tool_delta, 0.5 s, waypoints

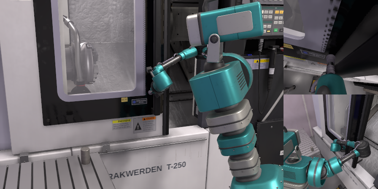R 47 388 1475, -28 48 83, 74 -44 51, 40. Camera 641, 0 26 97, 100 -1 0

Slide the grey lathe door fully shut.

R458574502499502500500
